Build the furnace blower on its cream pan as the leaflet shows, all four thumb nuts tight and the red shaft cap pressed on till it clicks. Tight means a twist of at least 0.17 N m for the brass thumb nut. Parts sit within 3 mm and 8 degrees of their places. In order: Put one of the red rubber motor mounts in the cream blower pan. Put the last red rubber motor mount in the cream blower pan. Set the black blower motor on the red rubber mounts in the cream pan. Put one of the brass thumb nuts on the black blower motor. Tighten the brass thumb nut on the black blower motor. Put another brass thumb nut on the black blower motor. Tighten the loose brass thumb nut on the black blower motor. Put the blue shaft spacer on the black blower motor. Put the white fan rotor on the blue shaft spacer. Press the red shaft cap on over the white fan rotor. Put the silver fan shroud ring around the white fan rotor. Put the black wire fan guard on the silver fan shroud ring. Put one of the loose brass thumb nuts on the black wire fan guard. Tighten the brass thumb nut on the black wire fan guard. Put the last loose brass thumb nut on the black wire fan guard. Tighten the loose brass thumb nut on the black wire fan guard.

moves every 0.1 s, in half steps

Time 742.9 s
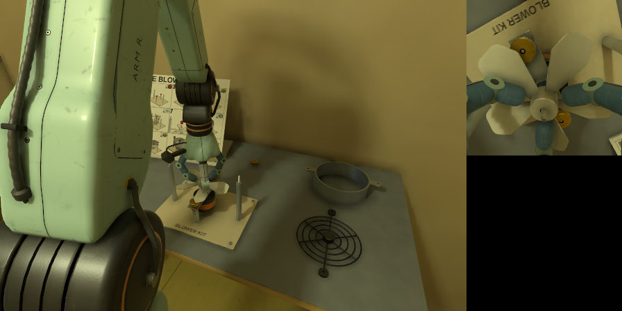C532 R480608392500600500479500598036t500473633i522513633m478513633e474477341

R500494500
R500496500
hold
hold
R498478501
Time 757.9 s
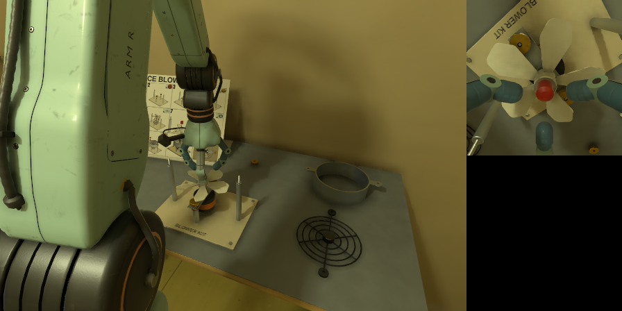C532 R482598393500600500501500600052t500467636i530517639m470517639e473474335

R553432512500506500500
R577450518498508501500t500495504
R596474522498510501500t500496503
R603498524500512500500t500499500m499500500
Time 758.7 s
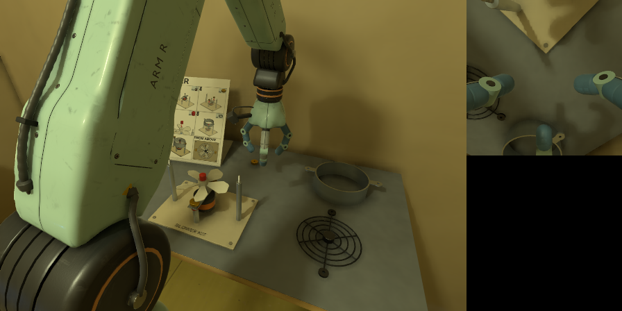C532 R522593402500600500517500599064t500460642i534520642m465520642e487479340

R605526523499510498500
R601526523501510497500
R601526523502512499500
R605526523502512499500
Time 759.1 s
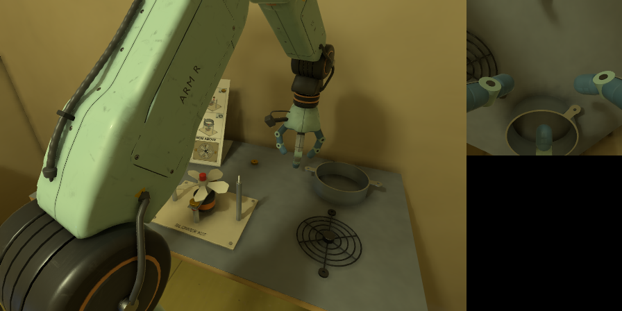C532 R545598407499600500525501597064t500460642i534520642m465520642e500490348

R605526523499510498500
R603528524499510498500
R601528525501512497500
R596528522501512497500
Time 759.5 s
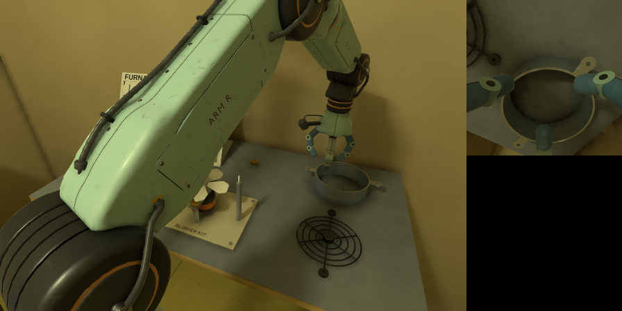C532 R568604413499600499533501594064t500460642i534520642m465520642e513505354

R590528518501510497500
R572528515502508499500
R549526512
R525516507501502497500
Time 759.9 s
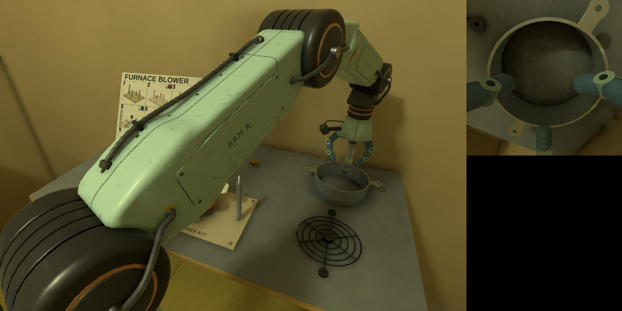C532 R581609416499600499538501593064t500460642i534520642m465520642e523521357

hold
hold
hold
Rt500499500i501500500
Rt500489503i510505503m491505503
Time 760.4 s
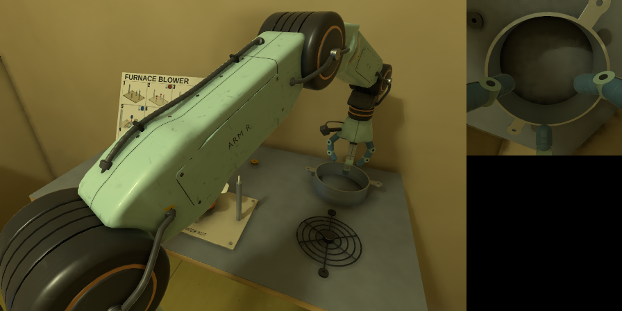C532 R582609416500600500538500593065t500460642i535520642m465520642e523522357

Rt500466503i530517503m471517503
Rt500446494i548528494m452528494
Rt500445482i546527486m454527486
Ri534520482m466520482
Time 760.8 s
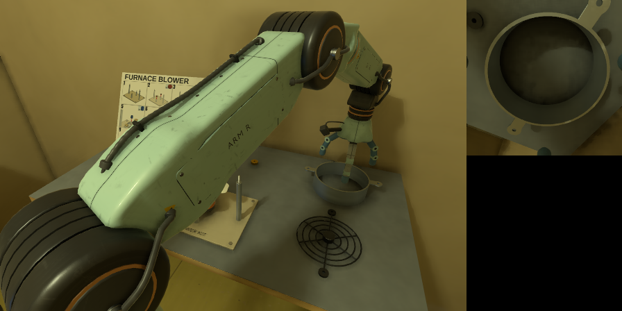C532 R582609416500600500538500593142t500407639i578545641m422545641e523522357

Ri517510488
Rt500492494
Rt500493493
hold
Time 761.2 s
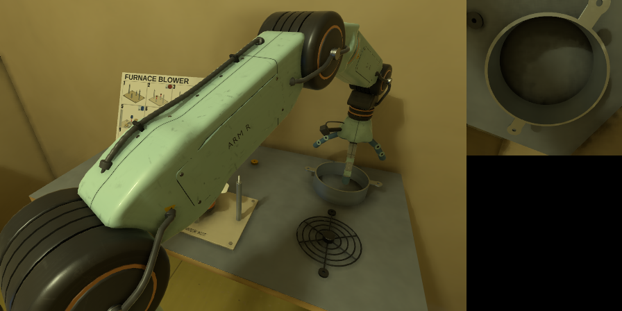C532 R582609416500600500538500593142t500392629i595555629m405555629e523522357

R500502500t500504502i496497503m504498503
R499516503500502500500t500505504i492495507m508495507
R500532504i496498503m503498503
R500546504t500507505i491495507m509495507
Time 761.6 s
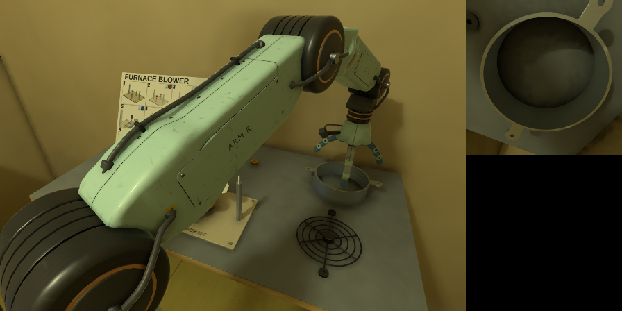C532 R582613416500600500539500592142t500396631i589552634m411552634e524524358

R499550503t500499500i501501499m498501498
R498542501t500499499i502501498m498501498
R500530500502502499500t500497498
R500516500
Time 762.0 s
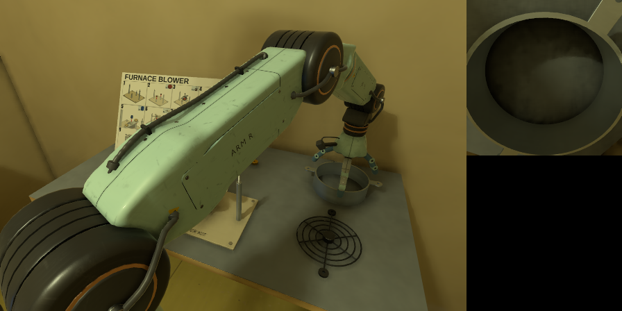C532 R582622417500600500539500592142t500396631i590552633m410552633e525528359

hold
hold
hold
Rt500512509i489494508m510494507
hold
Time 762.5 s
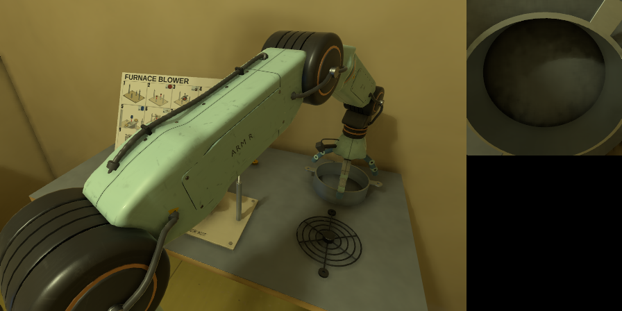C532 R581623417500600500539500592142t500398633i589551634m411551634e525528359

Rt500512509m509495507
Rt500510507i489493508m511494508
Rt500509506i490494507m510494507
Rt500509505i491494506m511494506
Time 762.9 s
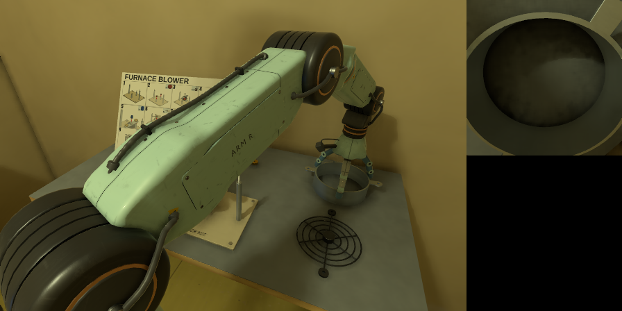C532 R581623417500600500539500592142t500413644i576544644m424544644e525528359

Rt500504501i501501499m505497503
Rt500500499i495497502
Rt500504501i487493505m511494504
Rt500510503i479488507m518489506
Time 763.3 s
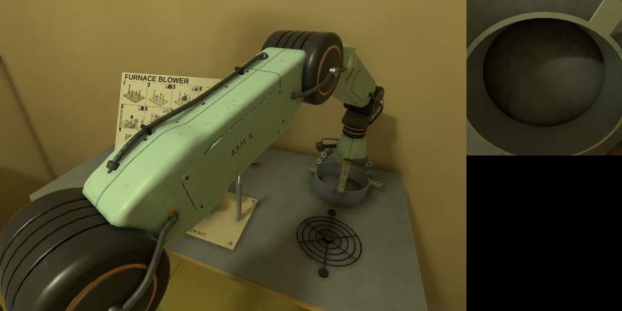C532 R582623417500600501539499592142t500414644i574542644m427541645e525528359

Rt500512504i480489507m518490506
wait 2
R500482500
R496462500
R483438496
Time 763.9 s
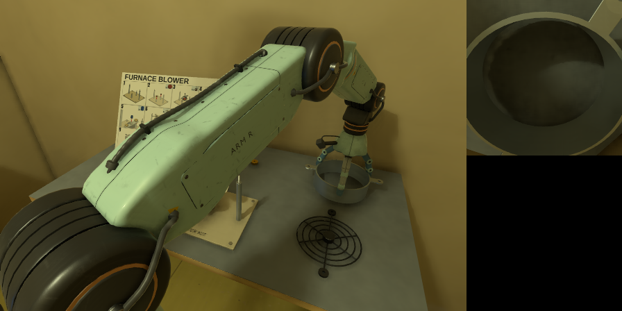C532 R581619417500600500540500592142t500415644i573542645m428541645e524526359

R466422492
R448418489499500503500i483489506m516492505
R431426486t500510503i484490506m515492505
R419436482
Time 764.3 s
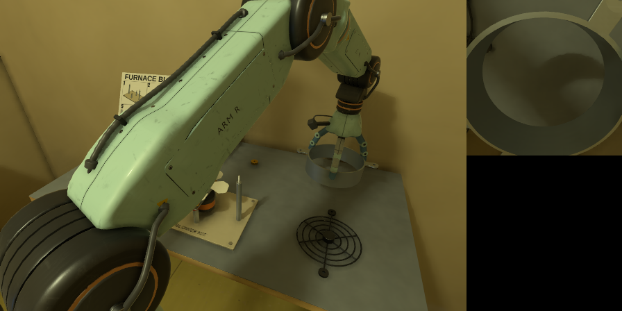C532 R570603414500600500540500592142t500415644i574541644m428541645e516509355

R411446479i485491506m513493505
R405454479t500509504i486492506m512494505
R404460478t500511504i484491506m513493505
R404464478498500501500t500512504i483490506m515492505
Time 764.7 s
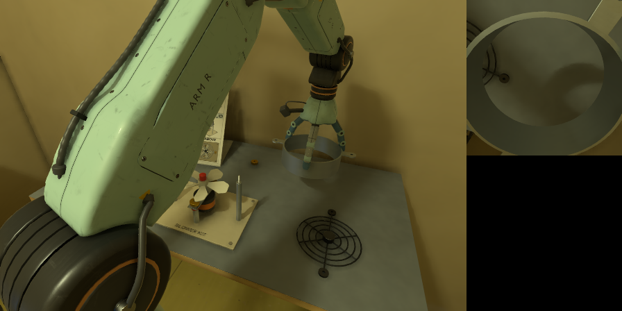C532 R550593409500600501540499592142t500414644i574542645m427541645e503492348

R402466478i482490506
R399468477t500512504
R401468476i482489506
R404466478i483489506
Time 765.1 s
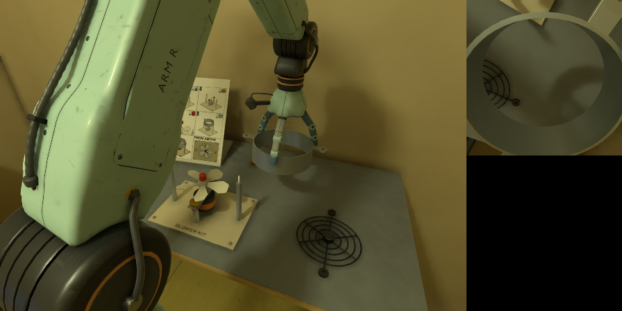C532 R529586404500600500540499592142t500415644i573542645m427541645e490480340

R400466479
R400468479
R402470478
R402476478
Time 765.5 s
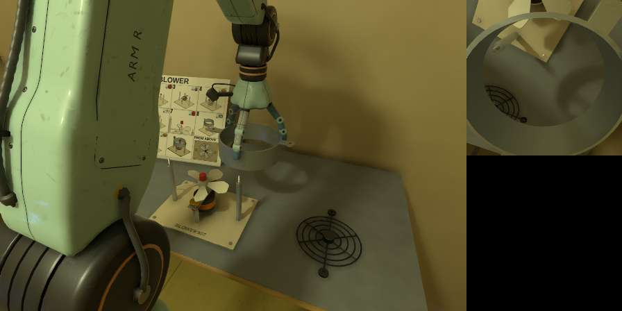C532 R507579399500600500540499592142t500415644i573541645m428541645e479472330

R402488478t501513504
R399508477
R409530480
R433554485
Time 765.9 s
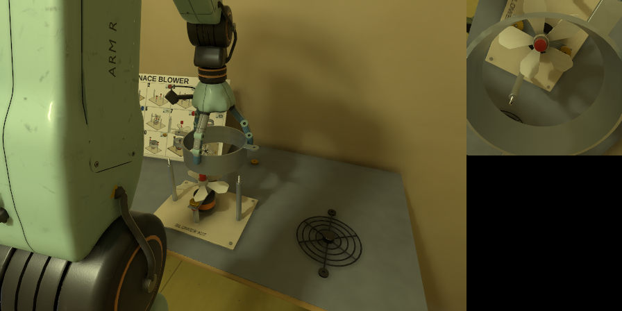C532 R486581394500600500540499592142t500415644i573541645m428541645e473469324

R457570490
R479564496
R490546498
R497524499
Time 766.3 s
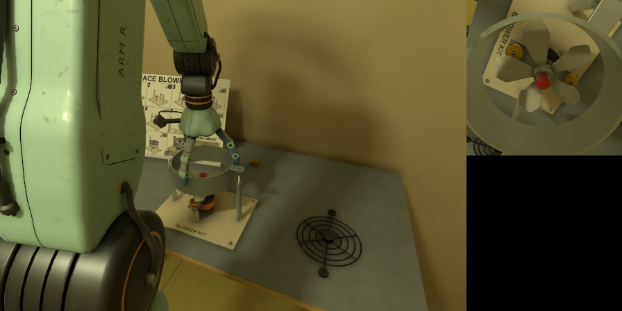C532 R480594393500600500540500592142t500415644i573541645m428541645e473472330

hold
hold
hold
R500500500
R498504501497500499500t501514505m514492505
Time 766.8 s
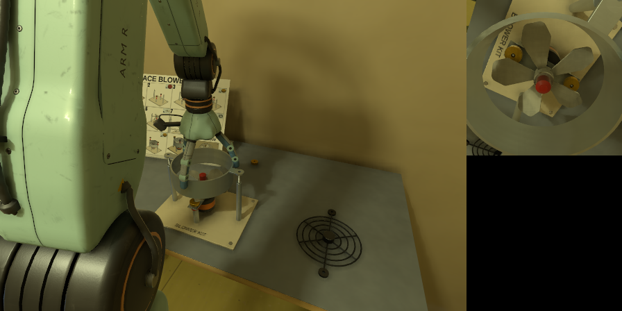C532 R480595393499600500539500592142t500415644i573541645m428541645e473472331

R498506501
R500506500
R502506499
R500508500
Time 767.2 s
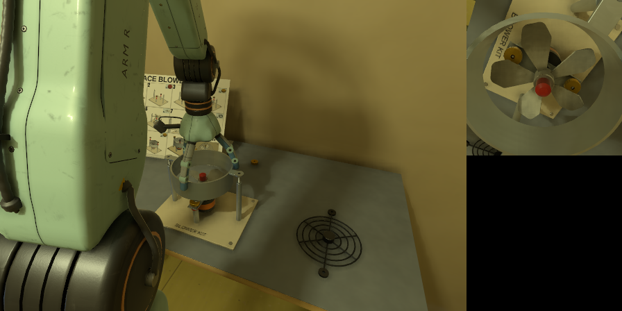C532 R480597393500600499539501592142t500415644i573542645m427541645e473473332

R500508500
R500508500
R500510500
R500510500
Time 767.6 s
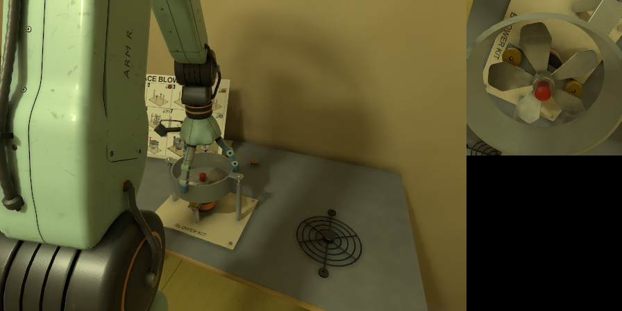C532 R480599393500600499539501592142t500415644i573542645m427541645e473474334

R500510500
R499510498t501514504i484490505
R499508498
R500506500
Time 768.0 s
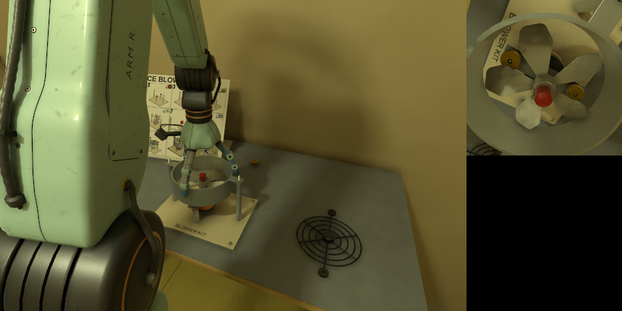C532 R480601392500600499539501592142t500416644i573542644m427542645e473474335

hold
R500502500t501511504i487491506m511493505
R500504500t501510503i488492505m510493504
R500506500t501509503i489492505m509494504
R500498500t501513504i484489506m514491505
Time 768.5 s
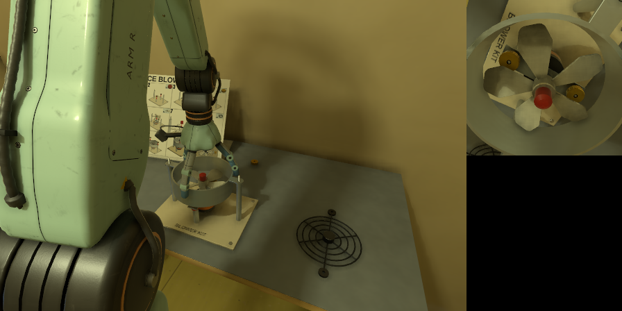C532 R480602393500600500539501592142t500415644i574542644m427542645e473475336

R500498500t501513504
Rt501513504i484490506
Rt501513505m513492505
hold
hold
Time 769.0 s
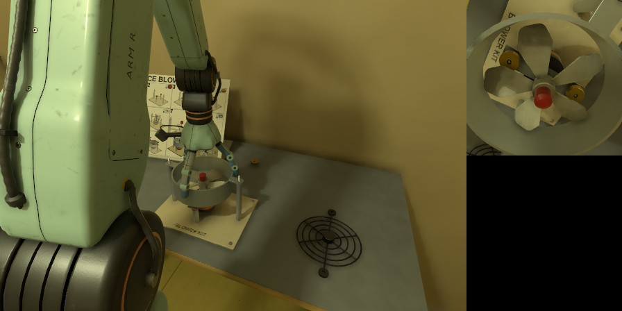C532 R480602393499600499539501592142t500415645i574542644m427542645e473474336

Rt501507503i491495504m507495503
Rt500501500i499499501m501500501
Rt500498500i502501499m498501500
Rt500497499i503502498m497502499
Rt500491494i508505493m492504494
Rt500481485i520512485m484510486
Rt500486489i515509489m487508489
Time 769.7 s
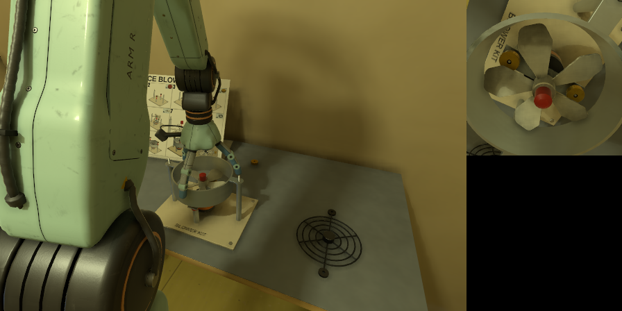C532 R480602393500600499539501592142t500404638i583548638m418547639e473475336

Rt500493494i506504495m493505493
Rt500501500i497499501m499501499
Rt500501501
Rt500501501
hold
R500494500
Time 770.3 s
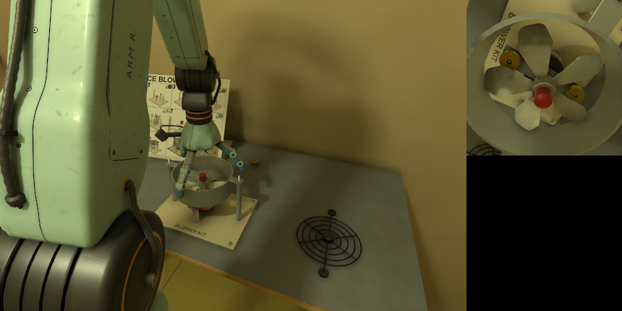C532 R480602393500600499539501592142t500398633i588551634m412551633e473475336

R500480500502500499500
R500468500
R500460500
R500466500499500498500
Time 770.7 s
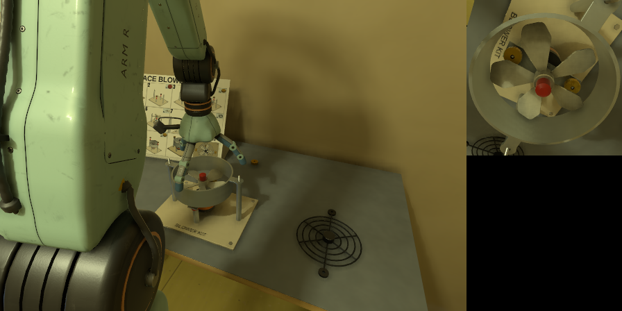C532 R480595393500600500539500592142t500398633i588551634m412552633e473472331

R500482500
hold
hold
hold
Rt500502502i498499501m502498502
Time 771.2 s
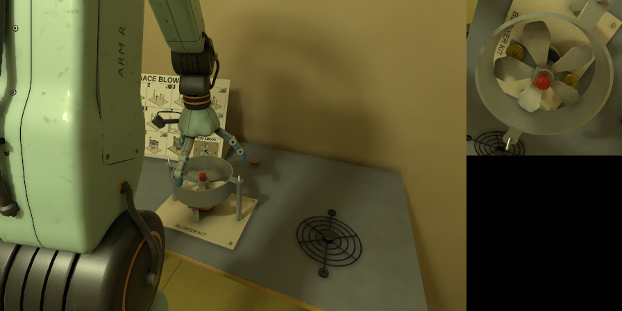C532 R480593393501600500539500592142t500398633i588551634m412551633e472472330

Rt500508507i493496506m507495506
Rt500515511i488493510m513492510
Rt500517511i486491511m515491511
Ri489493508
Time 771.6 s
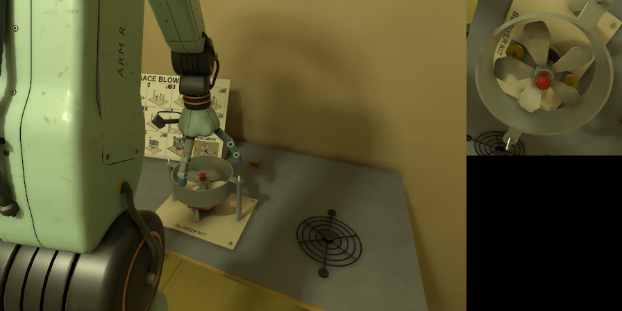C532 R480593393501600500539500592142t500414644i576544644m424543644e472472330

hold
hold
hold
R513484495500502500500t500505500i495497500m505497500
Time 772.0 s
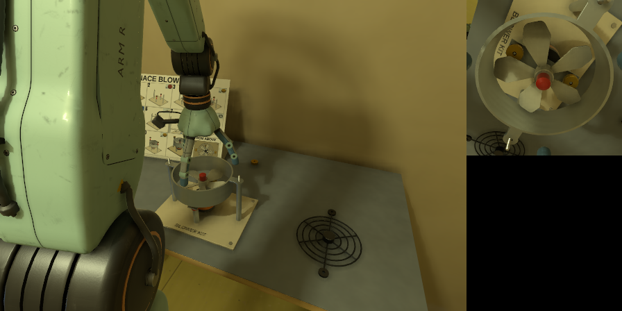C532 R480593392501600500540500592142t500418646i571541646m429541646e472472330

R528472490500506500500t500512500i489494500m511494500
R555480481501514502500t500512500i490494500m511494500
R578496474500520500500t500510500i490495500m510494500
R589510469500522500500t500506500i490495500m511494500
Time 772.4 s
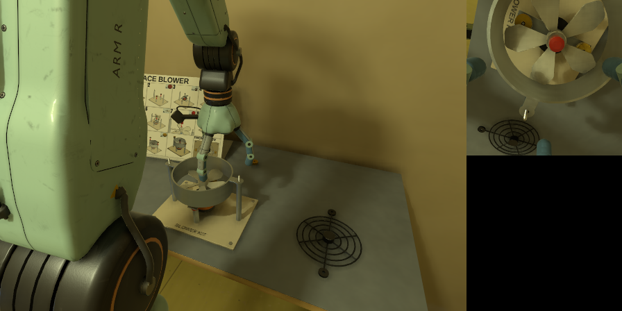C532 R493590388500600500550500587119t500432647i559534647m442533647e475470325

R593520468500522500500t500505500i490494500m511494500
R595526467499524498500t500505500i490494500m511494500
R593530468499522498500t500506500i490494500m511494500
R593532468499522498500t500508500i490494500m511494500
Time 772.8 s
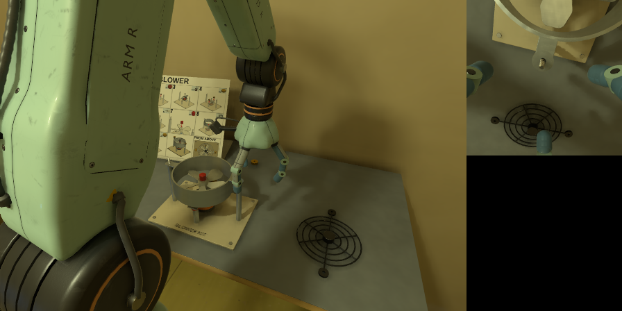C532 R514595381499600500564500577095t500439647i546527647m455526647e481472327

R593532468499524498500t500509500i490494499m510494497
R593532468499522498500t500509500i490494495m510494493
R592534470501522497500t500509500i490494491m511494488
R592538470501522497500t500509500i488493487m511494489
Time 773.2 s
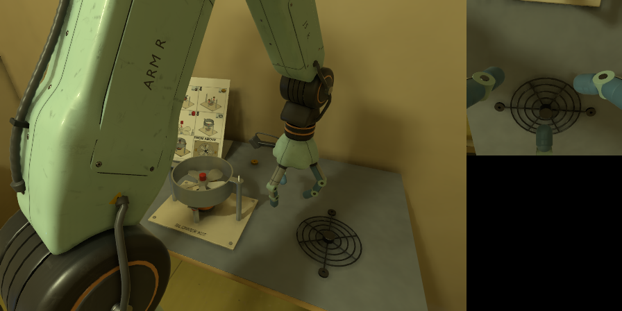C532 R534603374499600501576500565066t500450647i533519640m469518637e492476331

R589540469499522498500t500511495i490494491m508495493
R587548470499522498500t500512491i496498495m503498497
R580556473499520498500t500512488i497499498m502498499
R566566477499516498500t500512490i498499499
